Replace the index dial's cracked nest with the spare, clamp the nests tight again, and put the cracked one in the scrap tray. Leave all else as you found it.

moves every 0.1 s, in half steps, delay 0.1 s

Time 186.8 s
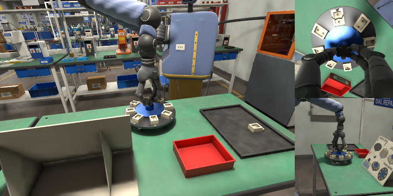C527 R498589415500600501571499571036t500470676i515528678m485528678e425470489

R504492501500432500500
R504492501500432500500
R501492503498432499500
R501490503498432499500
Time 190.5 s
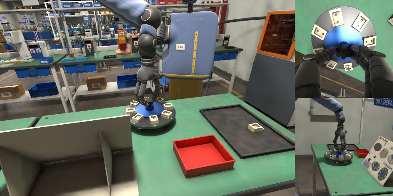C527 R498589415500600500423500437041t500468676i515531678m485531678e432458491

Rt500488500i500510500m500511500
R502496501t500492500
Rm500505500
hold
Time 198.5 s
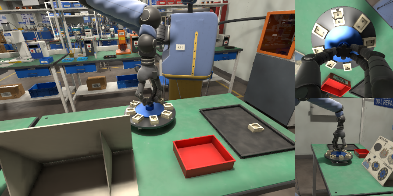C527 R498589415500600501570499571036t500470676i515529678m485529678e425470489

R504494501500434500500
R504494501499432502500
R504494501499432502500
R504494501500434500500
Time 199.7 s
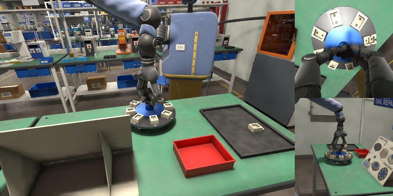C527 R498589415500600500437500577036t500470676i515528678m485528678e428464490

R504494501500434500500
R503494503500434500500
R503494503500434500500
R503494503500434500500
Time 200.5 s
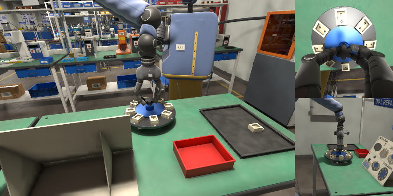C527 R498589415500600500400500490036t500471676i515529678m485529678e431460491

R503496503500434500500
R503496503500434500500
R503494503500440500500
R503494503500464500500
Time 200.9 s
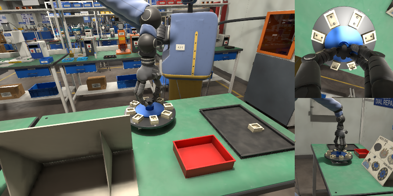C527 R498589415500600500416500446036t500471676i515529678m485529678e432458491

R503494503500486500500
hold
hold
R502496501500500500500
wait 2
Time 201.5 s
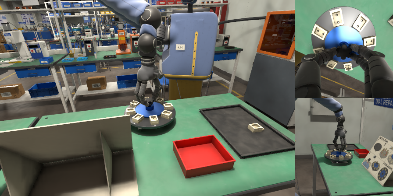C527 R498589415500600499423499436036t500470676i515529678m485529678e433457491

hold
Rt500521493i500483495m500483495
Rt500508498i500493499m500493499
Rt500499500i500501500m500501500
Rt500498500i500502500m500502500
R503498503t500497500i500503500m500503500
Rt500497500i500504500m500504500
Rt500489500i500512500m500512500
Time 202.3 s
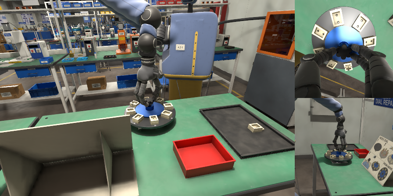C527 R498589415500600499423500436042t500467676i515532678m485532678e433457491

Rt500491500i500510500m500510500
hold
Ri500502500m500502500
hold
hold
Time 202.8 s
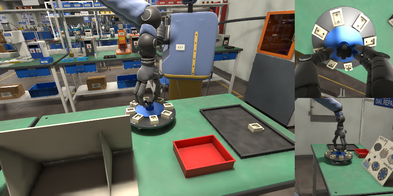C527 R498589415500600500423500436061t500458676i515542678m485542678e433457491

R502498501500504500500
R502496501500536500500
R501496503500574500500
R501496503500594500500e485524495
R504496501500598500500
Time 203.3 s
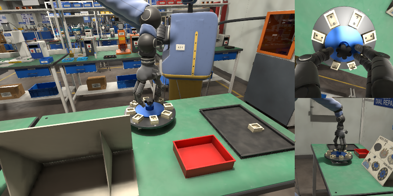C527 R498589415500600500409500458061t500458676i515542678m485542678e431459491

R504496501500600500500
R504498501500600500500e487526494
R502498501500600500500
R504498501500600500500
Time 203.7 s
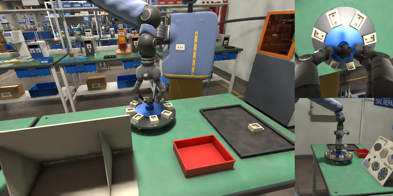C527 R498589415500600500404500529061t500458676i515542678m485542678e428464490

R501498503500600500500e489524496
R502496501500600500500
R504498501500600500500
R501498503502600501500e492522493
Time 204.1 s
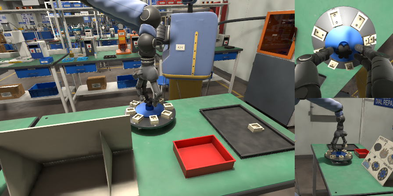C527 R498589415500600500449500586061t500458676i515542678m485542678e426468490

R501498503502600501500
R504496501500600500500
R504498501499600502500e491522495
R502498501499600502500
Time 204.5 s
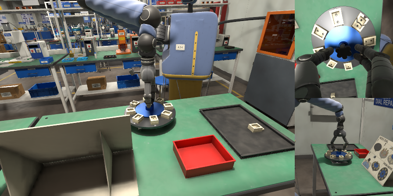C527 R498589415500600500519500598061t500458676i515542678m485542678e424473489

R502498501500600500500e493520496
R502498501500598500500
R502498501500600500500
R503498503500600500500e493520496
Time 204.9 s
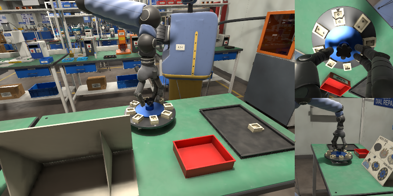C527 R498589415500600500580500561061t500458676i515542678m485542678e422476488

R504498501500600500500
R504498501500600500500
R501498503500598500500e494520498
R501498503500594500500e499500502
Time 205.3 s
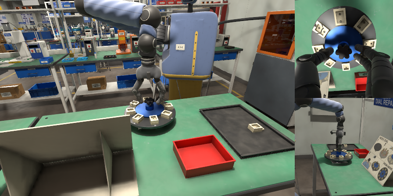C527 R498589415500600500600500492061t500458676i515542678m485542678e421480487

R501498503500592500500e507482504
R504496501500596500500
R504494501500598500500e496508499
R501498503500600500500
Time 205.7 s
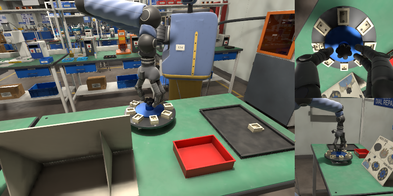C527 R498589415500600500571500430061t500458676i515542678m485542678e422479488

R502498501500592500500e492516498
R502498501500560500500
hold
hold
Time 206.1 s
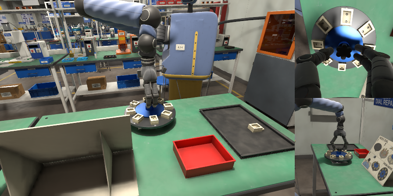C527 R498589415500600500517500402061t500458676i515542678m485542678e421481487

hold
Rt500505501i500495500m500495500
R501498503500500500500e501490504
Rt500505500i500494500m500495500
